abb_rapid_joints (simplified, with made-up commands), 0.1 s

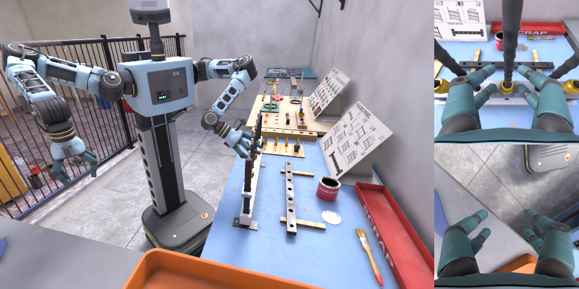R joints 43 126 -58 130 105 -67 -71, 272 -459 222, 0 0 -100, 18 98 0, 59, tips 19 -38 131, 19 37 131, -19 37 131, -19 -37 131. L joints 99 10 -123 101 -134 93 43, 546 101 190, 72 45 -54, 53 -85 1, 34, tips 19 25 131, 19 -25 131, -19 -26 131, -19 26 131. Torso joints 691. Base. Camera 992 -494 618, -66 58 -47, 67 74 -3
T_ROB_R: MoveAbsJ [43.0,125.8,-58.1,129.6,105.1,-67.4,-71.3], v10, fine, tool0;
T_ROB_R: g_MoveTo 59.0;
T_ROB_R: Set_thumb [18.6,-37.8,131.4];
T_ROB_R: Set_index [18.6,37.4,131.3];
T_ROB_R: Set_middle [-18.6,37.4,131.3];
T_ROB_R: Set_ring [-18.6,-37.4,131.3];
T_ROB_L: MoveAbsJ [99.4,10.0,-122.9,100.5,-133.7,93.1,42.6], v10, fine, tool0;
T_ROB_L: g_MoveTo 34.2;
T_ROB_L: Set_thumb [18.6,25.2,131.2];
T_ROB_L: Set_index [18.6,-25.2,131.3];
T_ROB_L: Set_middle [-18.6,-25.9,130.9];
T_ROB_L: Set_ring [-18.6,25.9,131.3];
Set_torso [691.5];
Set_base [0.0,0.0,0.0];

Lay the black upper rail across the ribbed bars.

T_ROB_R: MoveAbsJ [43.1,125.8,-58.2,129.6,105.2,-67.4,-71.4], v10, fine, tool0;
T_ROB_R: g_MoveTo 59.2;
T_ROB_R: Set_thumb [18.6,-38.0,131.4];
T_ROB_R: Set_index [18.6,37.8,131.3];
T_ROB_R: Set_middle [-18.6,37.8,131.3];
T_ROB_R: Set_ring [-18.6,-37.8,131.3];
T_ROB_L: MoveAbsJ [99.2,7.8,-121.5,103.3,-132.1,97.2,45.2], v150, fine, tool0;
T_ROB_L: g_MoveTo 34.4;
T_ROB_L: Set_thumb [18.6,25.3,131.2];
T_ROB_L: Set_index [18.6,-25.4,131.3];
T_ROB_L: Set_middle [-18.6,-26.0,130.8];
T_ROB_L: Set_ring [-18.6,26.8,131.8];
